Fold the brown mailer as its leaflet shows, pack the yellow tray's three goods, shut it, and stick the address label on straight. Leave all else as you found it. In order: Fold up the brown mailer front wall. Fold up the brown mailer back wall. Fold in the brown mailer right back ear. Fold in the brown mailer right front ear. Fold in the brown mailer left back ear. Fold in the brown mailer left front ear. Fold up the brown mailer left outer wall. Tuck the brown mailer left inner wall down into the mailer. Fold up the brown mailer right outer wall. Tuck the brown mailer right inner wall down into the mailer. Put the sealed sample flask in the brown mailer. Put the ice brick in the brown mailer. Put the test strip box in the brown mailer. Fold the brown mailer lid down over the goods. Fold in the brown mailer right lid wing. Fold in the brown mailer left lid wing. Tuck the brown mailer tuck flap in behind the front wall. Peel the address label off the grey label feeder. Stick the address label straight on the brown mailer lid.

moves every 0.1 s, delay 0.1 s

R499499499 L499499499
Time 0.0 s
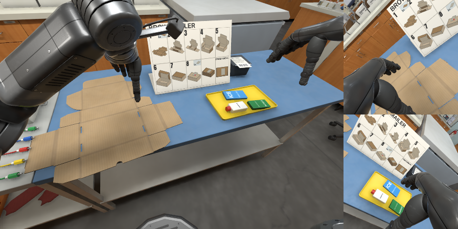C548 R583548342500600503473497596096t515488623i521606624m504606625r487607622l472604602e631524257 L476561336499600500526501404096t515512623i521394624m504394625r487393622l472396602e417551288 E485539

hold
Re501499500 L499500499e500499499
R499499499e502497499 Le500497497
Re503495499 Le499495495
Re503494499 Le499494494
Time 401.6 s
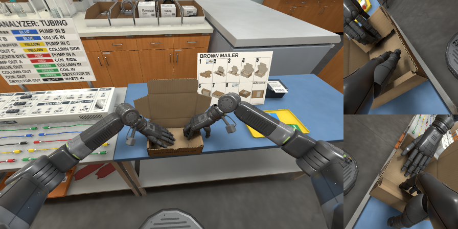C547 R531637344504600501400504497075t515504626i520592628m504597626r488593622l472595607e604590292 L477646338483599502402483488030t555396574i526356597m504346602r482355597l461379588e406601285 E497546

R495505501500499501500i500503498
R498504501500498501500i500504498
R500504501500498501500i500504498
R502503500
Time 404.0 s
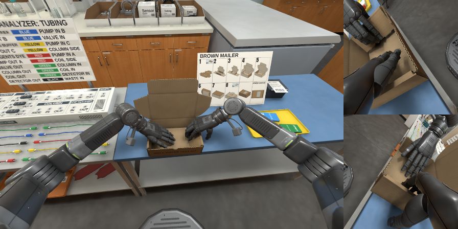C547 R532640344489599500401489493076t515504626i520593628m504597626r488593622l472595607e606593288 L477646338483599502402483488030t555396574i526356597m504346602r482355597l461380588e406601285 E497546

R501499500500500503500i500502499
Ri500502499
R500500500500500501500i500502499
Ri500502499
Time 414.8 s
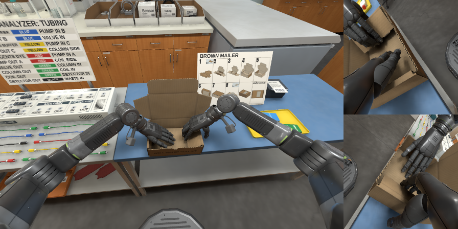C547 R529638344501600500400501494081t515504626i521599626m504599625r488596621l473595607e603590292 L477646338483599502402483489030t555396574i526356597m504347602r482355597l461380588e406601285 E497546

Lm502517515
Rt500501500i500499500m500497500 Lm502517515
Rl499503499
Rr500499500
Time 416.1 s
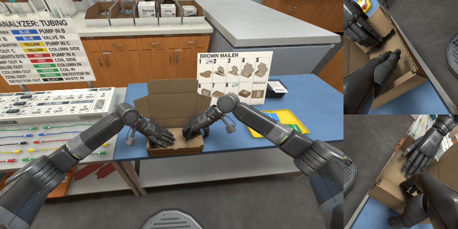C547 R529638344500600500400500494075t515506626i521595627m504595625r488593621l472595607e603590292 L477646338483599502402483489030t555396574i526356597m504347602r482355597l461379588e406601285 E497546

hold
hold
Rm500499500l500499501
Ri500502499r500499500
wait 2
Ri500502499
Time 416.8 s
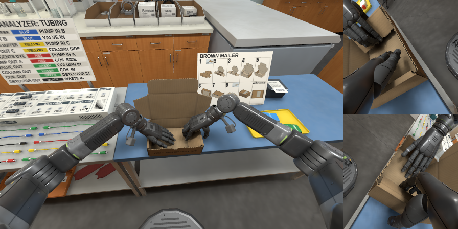C547 R529638344500600500400500494073t515506626i521595627m504594625r488592621l472594607e603590292 L477646338483599502402483489030t555396574i526356597m504347602r482355597l460380589e406601285 E497546

hold
Ll500501501
Lm502517515l499498497
hold
hold
Lm502517515
hold
Ll500498497
Lm502517516
hold
hold
hold
hold
hold
hold
Lm502517515
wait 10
Lm503516515
hold
hold
hold
hold
hold
hold
Lm502517515
hold
hold
hold
Ll500501501
Ll500498497
Lm502516515
hold
hold
hold
Ll499498497
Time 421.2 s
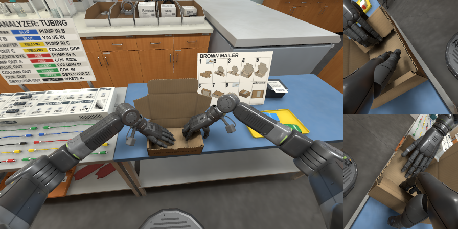C547 R529638344500600500400500494073t515506626i520595627m504594625r488592621l472594607e603590292 L477646338483599502402483489030t555396574i526356597m504346602r482355597l461379588e406601285 E497546

Lm502517516
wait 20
Lm502518515
hold
hold
Lm502518515
Lm502517515
R499500500
hold
hold
Lm503517516l500501501
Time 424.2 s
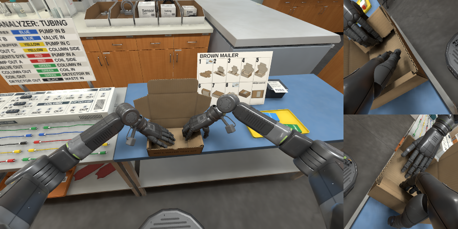C547 R529638344500600500400500494073t515506626i520595627m504594625r488592621l472594607e603590292 L477646338483599502402483489029t555396574i526356597m504347602r482355597l461379588e406601285 E497546

hold
Ll500498497
R500500500 Ll499496495
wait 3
Lm502517516
Ll500501501
Ll500498497
hold
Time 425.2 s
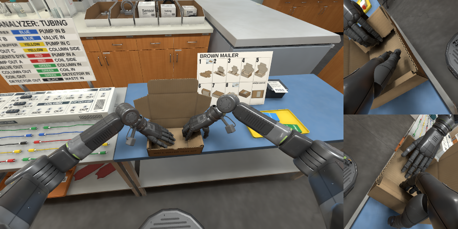C547 R529638344500600500400500494073t515506626i520595627m504594625r488592621l472594607e603590292 L477646338483599502402483489030t555396574i526356597m504347602r482355597l461380589e406601285 E497546

R500500500 Lm502517515
Lm502516515
hold
Lm502517515
Lm502516515
hold
Lm502517515
hold
Lm502517515
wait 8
Ll500501501
Lm502516514l499498497
hold
hold
Lm502516515
Lm502517515
hold
Lm502517516
hold
hold
hold
hold
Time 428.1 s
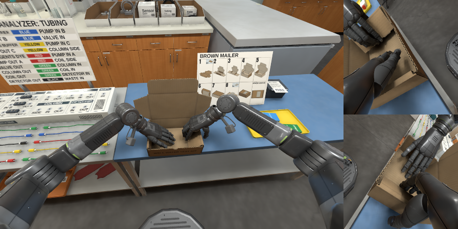C547 R529638344500600500400500494074t515506626i520595627m504594625r488592621l472594607e603590292 L477646338483599502402483489030t555396574i526356597m504347602r482355597l460380588e406601285 E497546

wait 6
Ll500501501
R500501500 Ll500498497
R501502501
R501504501
R501504501t500501500i500501499
R502503500
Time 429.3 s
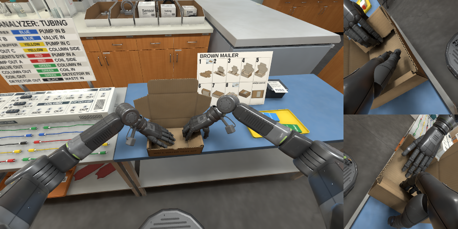C547 R530639345500600500400500494074t515506626i520595627m504594625r488592621l472594607e603590292 L477646338483599502402483489030t555396574i526356597m504347602r482355597l461379588e406601285 E497546

R503501500
R503500500500500501500t500501500i500502499m500499500
R502500500t500503500i500501499
R502500500500500501500t500504500i500500499m500498500
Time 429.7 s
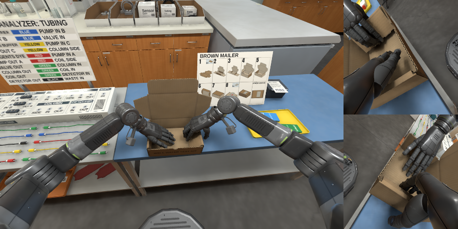C547 R530640345499600500400499494072t516508626i520594627m504594625r488592621l472594607e604591291 L477646338483599502402483489030t555396574i526356597m504346602r482355597l461379588e406601285 E497546

Rr500499500
Rt500500499i501501499r500498500l500499500
Ri501502498
Ri501501498m500499500l500498501
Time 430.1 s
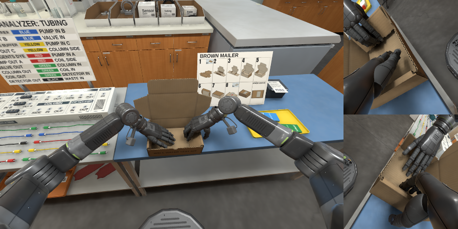C547 R531640345499600500400499494068t516510625i521593628m504593625r488591621l472593608e604591291 L477646338483599502402483489030t555396574i526356597m504346602r482355597l461379588e406601285 E497546

Rt500501500i500498499m500497500r500498500l500498501
Rt500503500i500497499m500496500l500496501
Rt500504500i500496500m500495500
Rm500495500r500498500l500498500
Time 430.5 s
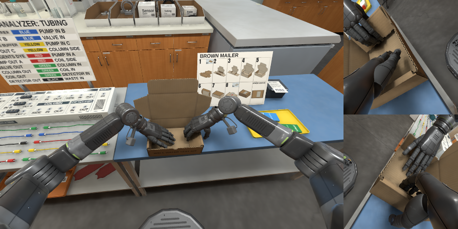C547 R531640345499600500400499494065t516512625i521592626m504591625r488589621l472589609e604591291 L477646338483599502402483489030t555396574i526356597m504347602r482355597l461379588e406601285 E497546

Rt500503500i500496500m500495500l500498500
Rt500503500m500495500l500497500
Rt500503500i500496500m500495500r499499500 Ll500501501
Rt500503500i500496500m500495500r499499500l500498500 Ll499498497
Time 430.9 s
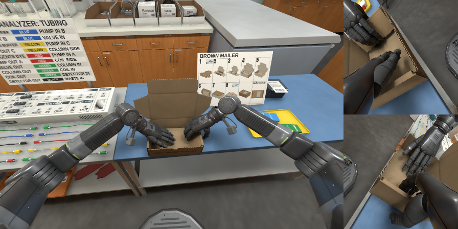C547 R531640345499600500400499494059t516515625i521589626m504589625r488588621l472586609e604591291 L477646338483599502402483489030t555396574i526356597m504347602r482355597l461379588e406601285 E497546

Rt500503500m500494500r500499500l500498500
Rt500503499i500496499r500498500l500497500
Rt500503499i500496500m500494499l500497500
Rt500503499i500496500m500494499l500497500
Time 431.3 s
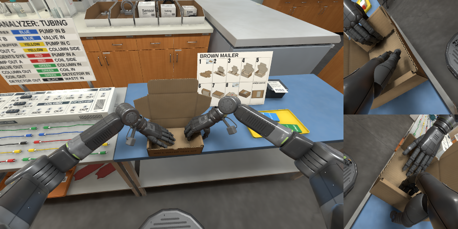C547 R531640345499600500400499494051t516519624i521585625m504585626r487586621l472582609e604591291 L477646338483599502402483489030t555396574i526356597m504347602r482355597l460379588e406601285 E497546

Rt500503500i500496500m500494499r500499500l500497500
Rr500499500 Lm503517516
Rt500503500i500496500m500495500l500498500
Rm500495500r500499500l500498500
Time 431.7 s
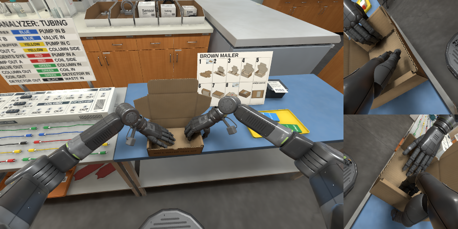C547 R531640345499600500400499494045t516522624i521582625m504582625r487585621l472579609e604591291 L477646338483599502402483489030t555396574i526356597m504346602r482355597l460379588e406601285 E497546

Rt500503500i500496500m500494500l500498500
Rl500497500 Lm502517515
Rt500503500i500497500m500495500r500499500
Rt500503499i500496499m500494499l500497500
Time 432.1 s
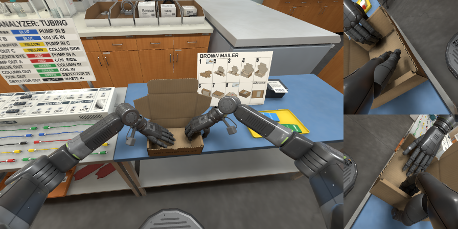C547 R531640344499600500400499494039t516525624i521579625m504579626r487584621l472576609e604591291 L477646338483599502402483489030t555396574i526356597m505347602r482355597l460379588e406601285 E497546

hold
Rt499502500i500497500m500494499r500499500l500498500
Ri500498500
Rl500499500 Ll500501501
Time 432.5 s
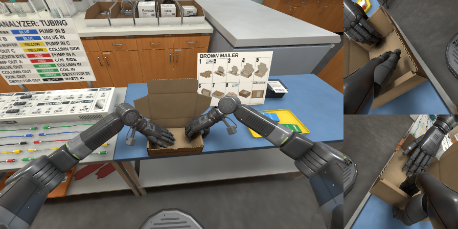C547 R531640344499600500400499494034t516527623i521577625m504576626r487583621l472574609e604591291 L477646338483599502402483489030t555396574i526356597m505347602r482355597l460379588e406601285 E497546

Rt500502500i500497500m500495499r500499500l500498500 Ll500498497
hold
Rt500502499i500497500m500495499l501498500
Rt500502499m500495499r500499500l501498500
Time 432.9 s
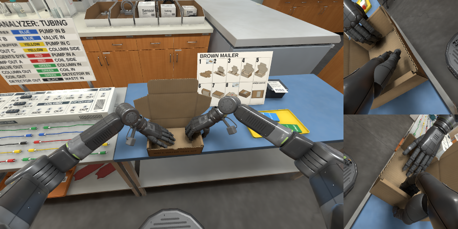C547 R531640344499600500400499494030t515529623i521575625m504574625r488583621l472572609e604591291 L477646338483599502402483489030t555396574i526356597m505347602r482355597l461380588e406601285 E497546

Ri500497500
Rt500501500i500498500l500499500
Rt500501500r500499500
Rt500503500i500497499m500496499l500499500
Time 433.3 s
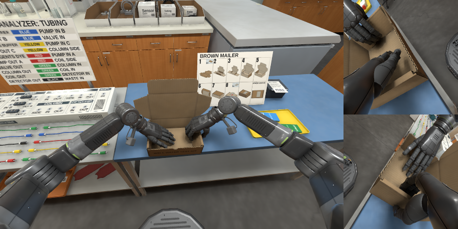C547 R531640344499600500400499494028t516531623i521573625m504573625r488582621l473571609e604591291 L477646338483599502402483489030t555396574i526356597m505347602r482355597l461379588e406601285 E497546

Rt500504499i500496499m500495499r500499500
R501500500500500501500t500505499i500496499r500499500
R502500500t500506499i500496500m500495499r500498500l500499500
R503499500500500501500t501507499i500496500m500495499
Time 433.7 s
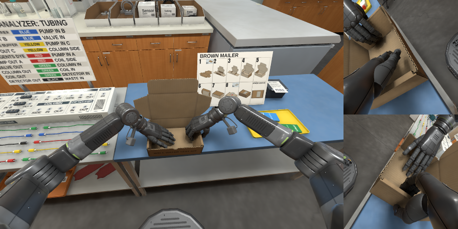C547 R531640345498600500400498493024t516533623i521571625m504571625r488581621l473570609e604591291 L477646338483599502402483489030t555396574i526356597m505347602r482355597l461379588e406601285 E497546

R503499500500500501500t501507498i500494499m500494499l500499500
Rt501508497i500492498m500492498r500498500l500498500
Rt501509497i500491498m500491498
Rt501510497r500498500
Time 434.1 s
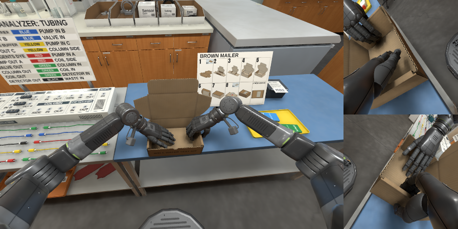C547 R531640344497600500400497493022t516535623i521571625m504572626r488578621l472568609e604591290 L477646338483599502402483489030t555396574i526356597m504347602r482355597l461379588e406601285 E497546

Rt501511496i499491498m500491497r500498500
Rt501512496i499490498m501490497r500498500
Rt501513496r500497500
Rt501514495i500489498
Rt502515495m500489497r500497500 Ll500501501
Rt502516494i500487497r500497500l500499500 Ll499498497
Rt502517494m500488497r500497500
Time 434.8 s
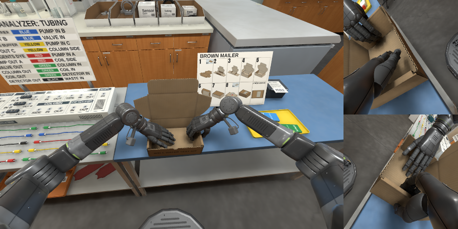C547 R531640344497600500400497493021t516535623i521571625m504571626r488573621l472567609e604591290 L477646338483599502402483489030t555396574i526356597m504347602r482355597l461381589e406601285 E497546

Rt502518493i499486497m500488496r500497500
Rt502519492r500497500
Lm501517515
Rt503521491i500485496m501488496r500496499
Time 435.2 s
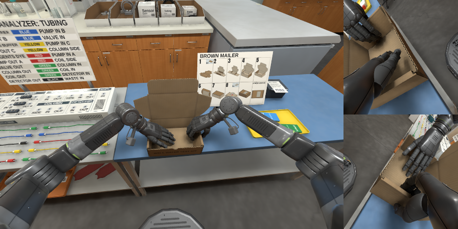C547 R531640344497600500400497493020t515536622i521570625m503571626r488571621l472567609e604591290 L477646338483599502402483489030t555396574i526356597m504347602r482355597l460379588e406601285 E497546

Rt503523490i500484495m501486495l500499500 Ll500498497
hold
Rt503524489i499485495l500499500 Lm502516515
Ri499486496r500498500l500499500
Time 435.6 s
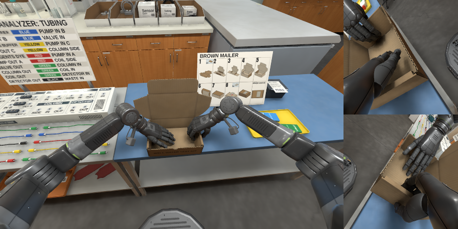C547 R532640345497600500400497493012t516539621i521565624m504566624r488567620l472566609e604591290 L477646338483599502402483489030t555396574i526356597m504347602r482355597l461380588e406601285 E497546

Lm502516515
Rt503521490m500491497r500498500l500498500
Rt503520491m500494499r500498500l500498500
Rr500498500
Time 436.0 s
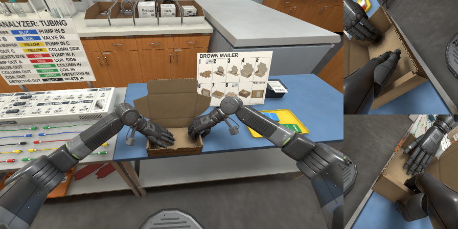C547 R532640345498600500400498494005t516542621i520561623m504561624r488565621l472564609e604591290 L477646338483599502402483489030t555396574i526356597m504347602r482355597l461380588e406601285 E497546

R497498499500500501500t503521490i500490497m501493498r500498500l500498500
R497498499500500503500t503522489m501492497r500498500
R498498499500500504500r500498500l500498500
R498498500500500504500t503523489r500498500 Lm502515515
R498498500500500504500r500498500
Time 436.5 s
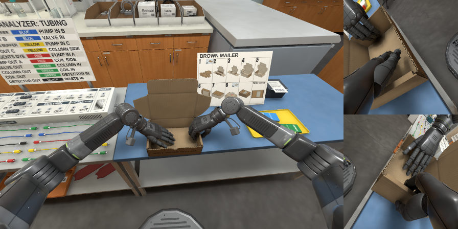C547 R532640344494600500400494494004t516542621i520561624m505561624r488563621l472562609e605591289 L477646338483599502402483489030t555396574i526356597m504347602r482355597l461380588e406601285 E497546

R499498500500500504500i500489496l501498500
R499497500499500504500m500492497r500498499 Lm502515514
R499497500499500504500
R499497500500500504500 Lm501514514
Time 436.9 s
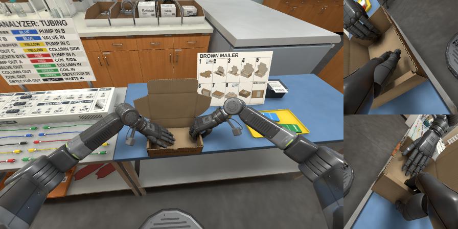C547 R532640345490599500401490493004t516542621i521561624m505561624r488562621l472562609e606592288 L477646338483599502402483489030t555396574i526356597m505346602r482355597l461379588e406601285 E497546

R499497500500500504500 Lm501514513
R498497500500501503500
Lm501516514
Lm501515514
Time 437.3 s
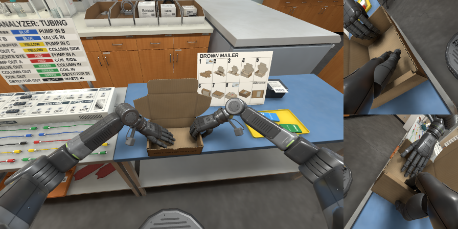C547 R532640345486599499401486493004t516542621i521561624m504561624r488562621l472562610e606593287 L477646338483599502402483489030t555396574i526356597m505346602r482355597l461379588e406601285 E497546

Lm501516514
hold
hold
R498497500500500498500
R497498500501500496500 Lm502516515
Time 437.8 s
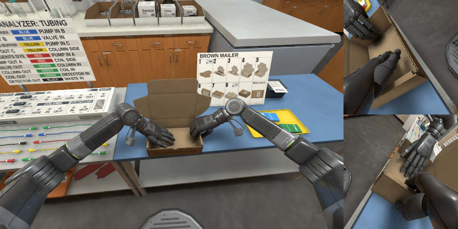C547 R532640345487599499401486493004t516542621i521561624m504561625r488562621l472562610e606593288 L477646338483599502402483489030t555396574i526356597m504347602r482355597l461379588e406601285 E497546

R497498500501500494500t502522490i500490497l500497499 Lm502517515
R497498500501501494500
R497498500500501493500
R497499499500501493500 Lm502517515l500501501
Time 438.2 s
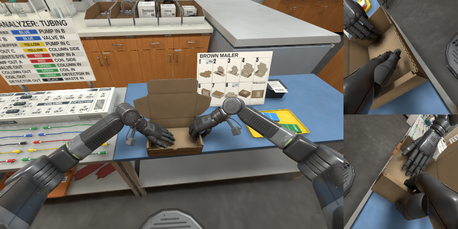C547 R532640345495600500400495493004t516542622i521561624m504561624r488562620l472561609e605591290 L477646338483599502402483489029t555396574i526356597m504347602r482355597l461379588e406601285 E497546

R497499499501500493500 Ll499498497
R497500500501500493500 Lm502517515
R497500500500500493500t503524488i499489496m500491497
R497501500500500494500
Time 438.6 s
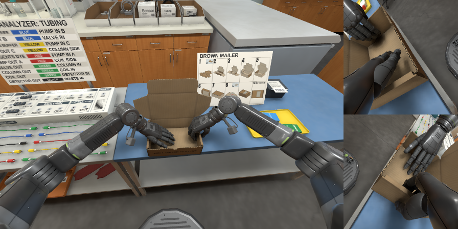C547 R532640345504600501400504493004t516542622i521560624m504561624r488562620l472560609e603590292 L477646338483599502402483489029t555396574i526356597m504347602r482355597l460380588e406601285 E497546

R498501500500500496500
Lm502517516l500498497
hold
Lm502516515
Lm502515515
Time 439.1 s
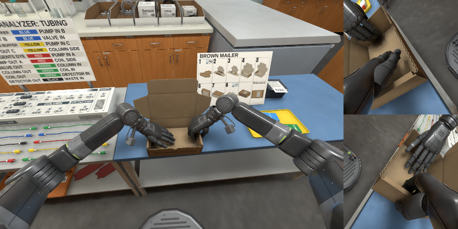C547 R532640345507600501400507493004t516541622i521560624m504560625r488561620l472560609e603590293 L477646338483599502402483489030t555396574i526356597m504347602r482355597l461380588e406601285 E497546

hold
hold
R499500500500500500500 Lm502518516
Lm502519517
Lm502519516
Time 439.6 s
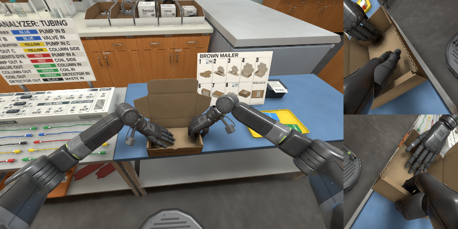C547 R532640345507600501400507493004t516541622i521560624m504560625r488561620l472560609e603590293 L477646338483599502402483489030t555396574i526356597m504347603r482355597l461380588e406601285 E497546

Lm502517515
Rt502520491i500493498m500493498 Lm502516514
R499500500500501500500t501514494i500496499m500495498r501500500 Lm502514513
R499500500500501501500t500508497i500498499m500497499r500500501 Lm502514513
R498499500500501503500t500502500i500499500m500499500r499500500
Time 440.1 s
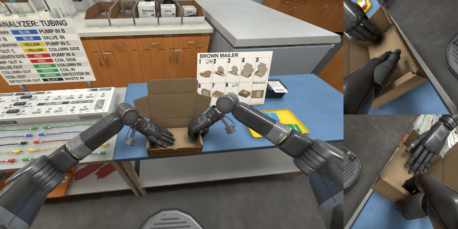C547 R532640345506600501400506493006t516540623i521561624m504561625r488562620l472560609e603590292 L477646338483599502402483489030t555396574i526356597m504347602r482355597l461380588e406601285 E497546

R497499500500500504500t500500499i500501500m500501500r499501500l500501500 Lm502515513
R498499500t500500499m500502500r500502499l500502500
Rt500501499i500502500l500503500 Lm502515513
Ri500501500m500501500r501500500
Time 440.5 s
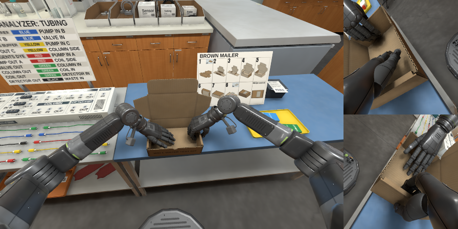C547 R531640345502600501400502493011t515536623i521562624m504562625r487563620l473562609e603590292 L477646338483599502402483489030t555396574i526356597m504347602r482355597l461379588e406601285 E497546

Ri500499500r500498500
Rt500503499i500497500 Lm502516515
Rt500504499i500497500
Rr500499500
hold
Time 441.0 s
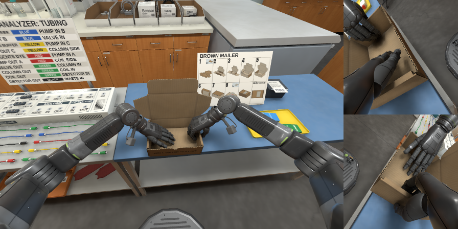C547 R531640345503600501400503493010t516537623i521560624m504562625r488561620l473563609e603590292 L477646338483598502402483489030t555396574i526356597m504347601r482355597l461379588e406601285 E497546

Rt500504498
Rt500494499i500507500m500506500r500507501l500508500
Rt500484500i500516500m500512500r500511501l499514501
Rt500480500m500512500r500512501l500512501
Rt500487501i500509500r500509501l500508500
Rt500495501i500502501 Lm502517516
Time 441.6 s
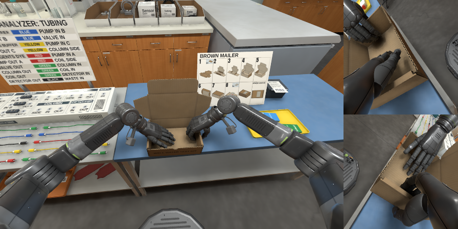C547 R531640345503600501400503493039t516521623i521574624m504574625r488572621l472576610e603590292 L477646338483599502402483489030t555396574i526356597m504346601r482355597l461379588e406601285 E497546

R500499500 Ll500501501
R500493500500501501500 Ll499498497
R500484500500502502500t500500501i500501500r500501500
R502471500500504504500i500501500
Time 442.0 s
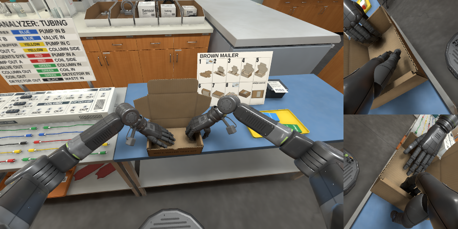C547 R531638345502600501400502494042t515518624i521575625m504575625r487575622l472578609e604590291 L477646338483599502402483489030t555396574i526356597m504347602r482355597l461380589e406601285 E497546

R504461500499506505500t500499500i500502500m500501500r500502500l500501500
R510457500500509505500t500498500i500502500m500502500r500502500l500502500
R516460498500513504500i500501500r500501500l500501500 L497509497497500508500l500498497
R521469498500516503500t500497500i500503500m500503500r500503500l500503500 L498500498497499509500
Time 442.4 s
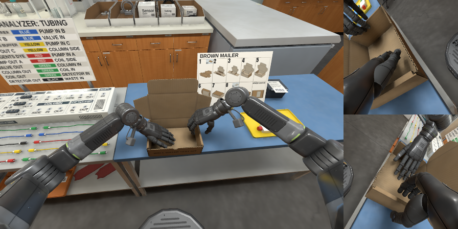C547 R534624344496600501400496504045t515517624i521577625m504577625r487577622l472579609e611585289 L477646338483599502402483489030t555396574i526356597m504347602r482355597l460379588e406601285 E497546

R524479499500517502500t500498500i500501500m500501500r500501500l500501500 L499487499496498510500
R528486500500517502500t500496500i500504500m500504500r500504500l500504500 L499477500496497510500
R533488501500517501500t500499500i500501500m500501500r500501500l500501500 L498470501497497509500m501513511
R537489501501517501500t500496500i500504500m500504500r500504500l500504500 L495468500499498505500m500501501
